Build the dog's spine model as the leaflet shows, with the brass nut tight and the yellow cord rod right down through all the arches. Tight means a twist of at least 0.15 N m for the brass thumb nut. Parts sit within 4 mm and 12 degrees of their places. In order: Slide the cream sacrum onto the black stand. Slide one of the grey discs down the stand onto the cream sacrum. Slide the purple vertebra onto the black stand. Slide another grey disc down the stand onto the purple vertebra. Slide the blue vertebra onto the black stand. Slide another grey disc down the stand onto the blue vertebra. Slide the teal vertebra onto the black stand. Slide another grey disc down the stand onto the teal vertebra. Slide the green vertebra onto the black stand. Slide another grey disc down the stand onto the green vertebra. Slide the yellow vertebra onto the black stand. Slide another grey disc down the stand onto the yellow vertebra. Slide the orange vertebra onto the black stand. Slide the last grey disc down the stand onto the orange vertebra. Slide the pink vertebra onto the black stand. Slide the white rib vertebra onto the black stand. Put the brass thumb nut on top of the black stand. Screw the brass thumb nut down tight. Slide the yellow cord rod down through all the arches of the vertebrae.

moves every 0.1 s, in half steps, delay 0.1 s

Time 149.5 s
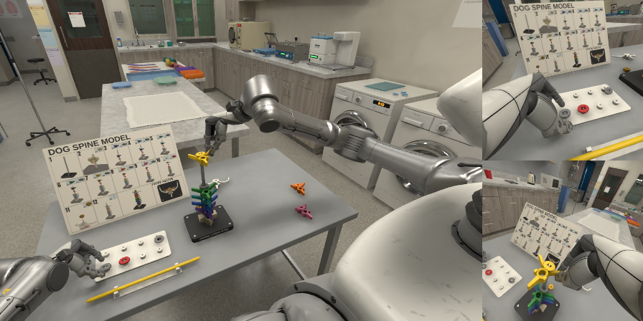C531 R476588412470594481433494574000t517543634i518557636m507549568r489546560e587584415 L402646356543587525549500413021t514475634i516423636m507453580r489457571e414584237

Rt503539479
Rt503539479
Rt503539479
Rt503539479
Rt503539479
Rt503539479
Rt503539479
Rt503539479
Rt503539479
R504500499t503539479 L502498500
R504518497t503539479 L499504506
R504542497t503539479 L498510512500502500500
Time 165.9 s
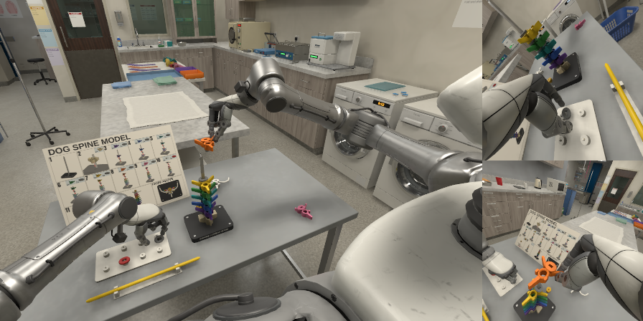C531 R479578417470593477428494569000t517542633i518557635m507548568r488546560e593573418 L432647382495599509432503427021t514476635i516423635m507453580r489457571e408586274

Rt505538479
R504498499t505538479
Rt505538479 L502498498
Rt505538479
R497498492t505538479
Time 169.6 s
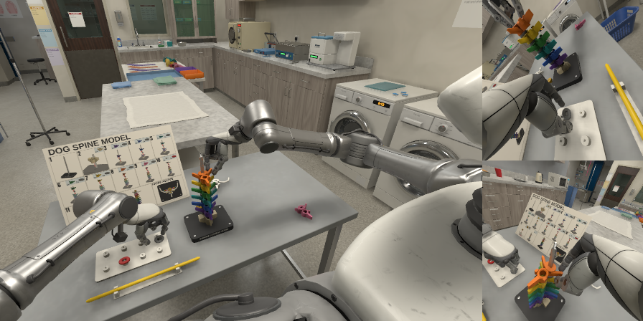C531 R475604412471593478428494569008t516533633i517566635m507548570r489545563e592589415 L432647382495599509432503427021t514476635i516423635m507453580r489457571e408586274

Ri500501501m500497505r500499506
Ri500499501m499498504r500500504
hold
Rm500500502
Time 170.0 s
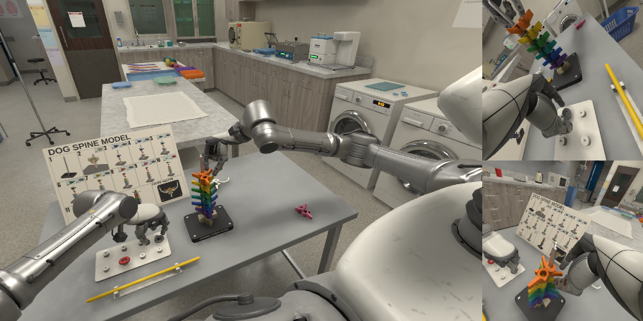C531 R475604412471593478428494569009t516532634i516569636m507545577r489543571e592589415 L432647382495599509432503427021t514476635i516423635m507453580r489457571e408586274

Rm500501502
L503502504500496502500
L504506510500488502500
Rm500501501 L504512515500482500500
Rm500501501 L505518519502480500500
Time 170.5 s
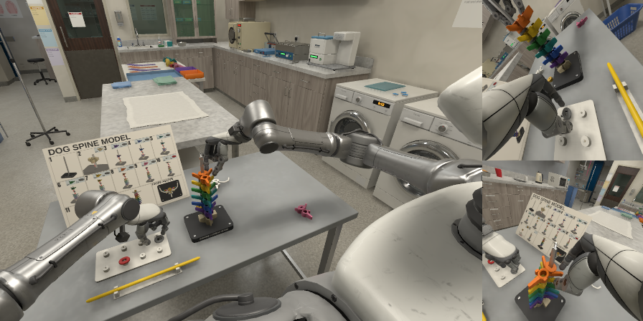C531 R475604412471593478428494569009t516532634i516569636m507546579r489543571e592589415 L432648383494599509434502425021t514476635i516423635m507453580r489457571e409587275

Rm500501501 L504522515502484500500
L503522506
L502516500500496502500
hold
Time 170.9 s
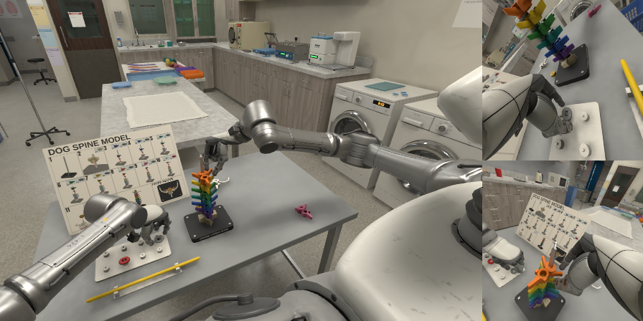C531 R475604412471593478428494569009t516532634i516569636m507547580r489543571e592589415 L432652386494599508443503418021t514476635i516423635m507453580r489457571e409591276

hold
hold
Lt501495499i500502500
Lt501494499i500506500
Lt501494500i500504500
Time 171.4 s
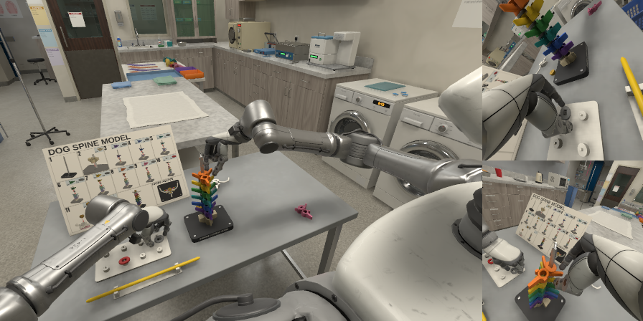C531 R475604412471593478428494569009t516532634i516569636m507547580r489543571e592589415 L432653386492599508444502417019t515474634i516425635m507453580r489457571e410591276

Li500504500
Lt500496500i500504500
Lt500499500i500502500
Lt500495499i500503499m500500499r500500499
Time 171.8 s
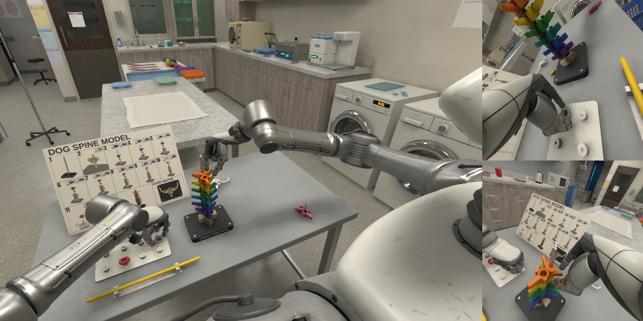C531 R475604412471593478428494569009t516532634i516569636m507547580r489543571e592589415 L432653386492599508444502417015t515472635i516428636m507453580r489457571e410591276

Lt501493498i501505498m500500497r500500497
L502496500t501492498m500500496
L502484500i501505499r500500497
L502474500t500494499m500500497r500500497
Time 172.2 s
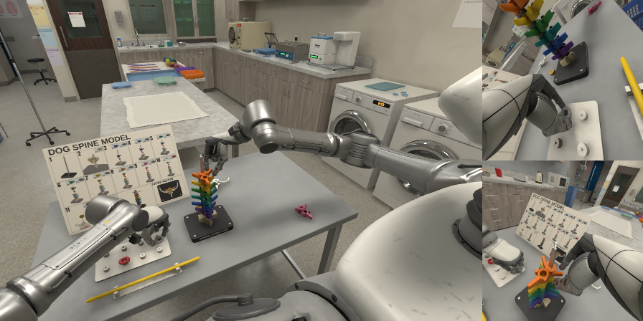C531 R475604412471593478428494569009t516532634i516569636m507547580r489543571e592589415 L432653386493599508444502417013t515470634i517429635m507453577r489457569e410591276

L504470497t500494499m500500497r500500497
L504476497t500494499m500500497r500499497
hold
hold
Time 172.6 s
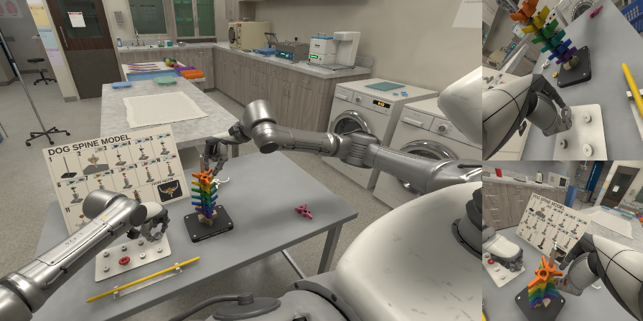C531 R475604412471593478428494569009t516532634i516569636m507547580r489543571e592589415 L432648386493599508444503417013t515470634i517429635m507453574r489456565e409589276

Lt500494499m500499499r500499499
L502498500
R509494505 L502486500t500495499i500505499
R521486517 L502466500r500500501
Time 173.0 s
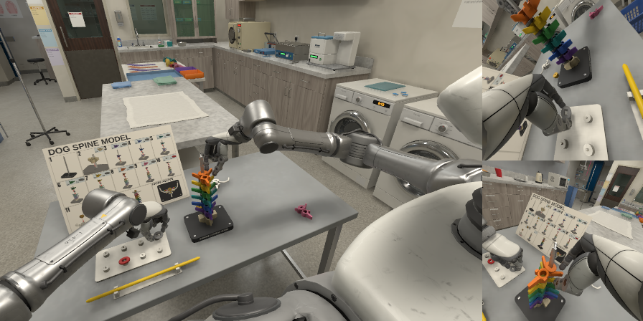C531 R475604412471593478428494569009t516532634i516569636m507547580r489543571e592589415 L432648386493599508444503417013t515470634i517429635m507452572r489455563e409589276

R538480534 L509438503497502496500t500496499m500501501
R557478552 L515412508491504493500t500496499i500504499e494456527
R573492551498496500500t500496500i500504500 L520396513486504490500t500496499r500501501e495446545
R588520533496488501500t499493500i500507500 L525390516484504486500t500496499m500500501
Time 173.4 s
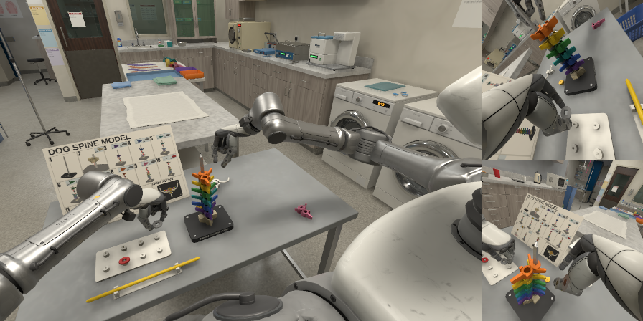C531 R484601421471593478428494569010t516532634i516569636m507547580r489543571e599587416 L434634387496600505442502418013t515470634i516428635m507453573r489455564e408583278

R593540513494482501500t499491500i500510500 L525388516484506486500t500496499
R596550503494480501500t499493500 L525386516484506486500t500496499r500500501
R595554497494480501500 L525388516484506486500
R595556497492480501500 L525388516483506484500t500496499
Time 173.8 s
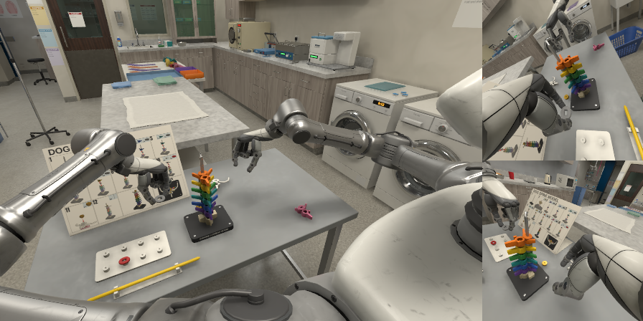C531 R505611423474592470419496558025t514522634i517579636m507547580r489543571e624593414 L439608391507599492439498421013t515470634i516428635m507453573r489456566e408570290

R593556497492478501500t500499500i500501500 L527388518483506484500t500496499
R593556497492478501500 L527390520484504486500t500496499
R595556499494478501500 L537404531484506486500t500496499m499500501
R595556499494478499500 L553426550481506485500e540468599
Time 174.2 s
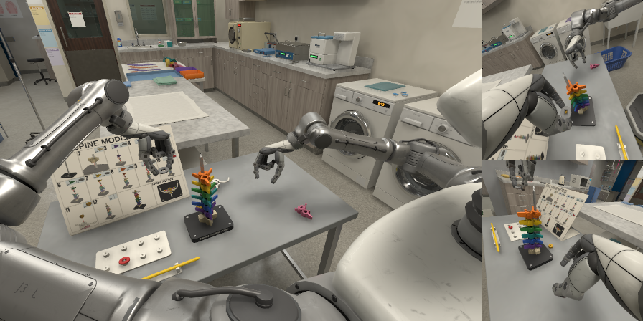C531 R522622423478590463412497547026t514522634i517580636m507547580r489543571e639595410 L444588394516597482436496423013t515470634i516428635m507453574r489456566e411564300

R593556497492480499500 L563456567479506485500e552478611
R593558497492480501500 L569486576482506487500e561492614
R589558498492478501500 L564504569486504490500e558500596
R585560497494478499500 L549506551491502493500t500497500
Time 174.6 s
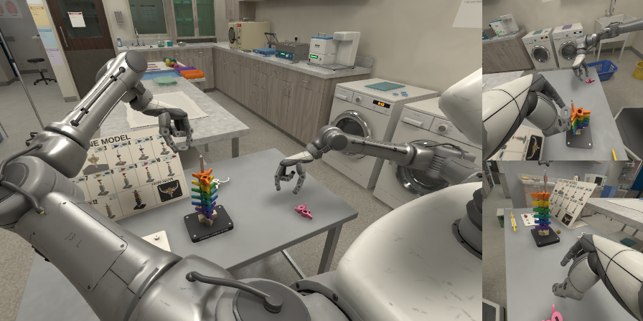C531 R542634423483588456406498533026t514522634i517580636m507547580r489543571e654596403 L458581408525591468432493427013t515470634i516428635m507453574r489456566e420559322

R570554497494482499500 L529504528495502497500
R548544496496486499500
R526526498498492498500
R510510496 Lt500496499
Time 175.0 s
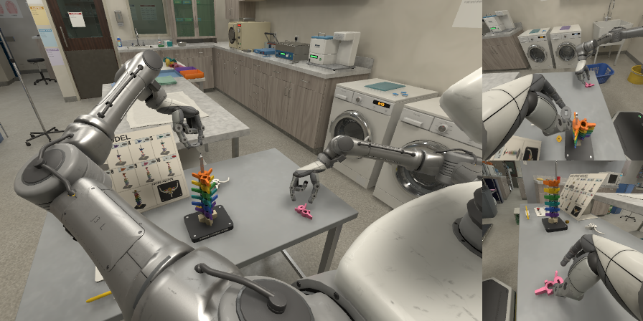C531 R556645422489587451402499521026t514522634i517580636m507547580r489543571e661598397 L463582414526590464431492428014t515471634i516428635m507453574r489456566e427559331

hold
L500498498
Lt499496499
Lt499496499
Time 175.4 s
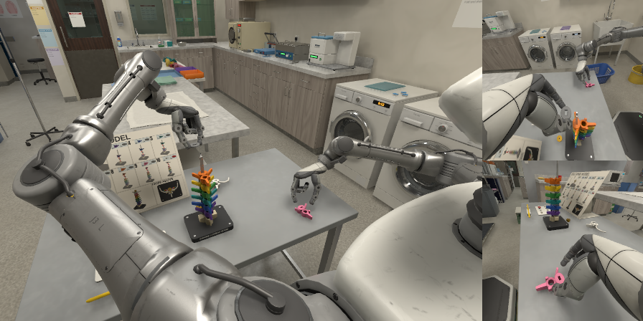C531 R556645422489586451402500521026t514522634i517580636m507547580r489543571e662598397 L463582414526590465431492428013t515470634i516428635m507453574r489456566e427559331

Lt499496499
R498498498 L499498494t499496499
Lt499496499
L497500496t499496499
Lt499496499i501504499
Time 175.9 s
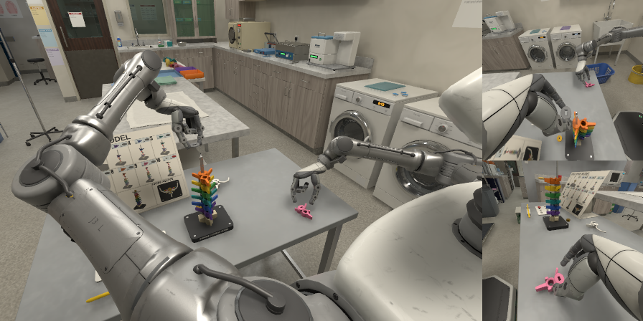C531 R556645422489586451402500521026t514522634i517580636m507547580r489543571e661598397 L463582413526590465431492428013t515470634i516428635m507453574r489456566e426559331

Lt499496499
L503498495t499496499
L512498486t499496499
L521500476t499496499
